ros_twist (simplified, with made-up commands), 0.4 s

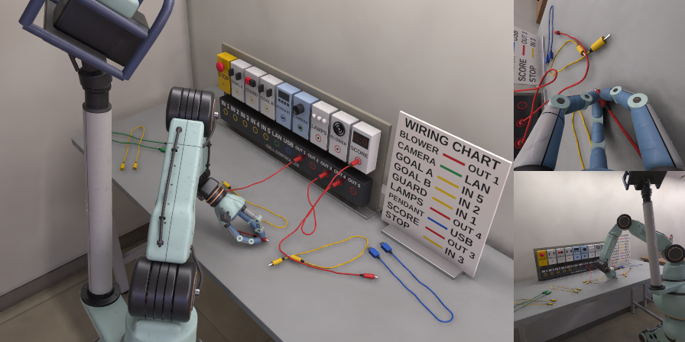R 343 228 18, 43 -66 -61, -33 51 -79, 7, tips 0 -9 144, 12 3 145, -12 3 145. Base. Camera -272 -687 1044, 45 67 -59, 83 -56 -1

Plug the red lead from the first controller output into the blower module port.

twist: {linear: {x: 0.007, y: -0.001, z: 0.068}, angular: {x: 0.00, y: 0.00, z: 0.00}}
gripper: {position: 0.000}
thumb: {thumb_x: 0.000, thumb_y: 0.000, thumb_z: 0.000}
index: {index_x: 0.000, index_y: 0.000, index_z: 0.000}
middle: {middle_x: 0.000, middle_y: 0.000, middle_z: 0.000}
cmd_vel: {linear: {x: 0.000, y: 0.000}, angular: {z: 0.000}}
